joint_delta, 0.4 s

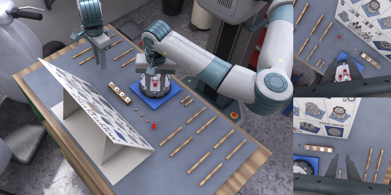R joints 83 35 -83 100 -96 94 -114, 615 -166 111, 0 0 -100, -2 -100 0, 26. L joints 84 29 -81 109 87 -98 124, 559 101 138, 0 0 -100, 71 -71 0, 36. Torso joints 730. Camera 976 531 909, -39 -45 -81, -75 66 -1

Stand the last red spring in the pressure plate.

L468545476409454547364500
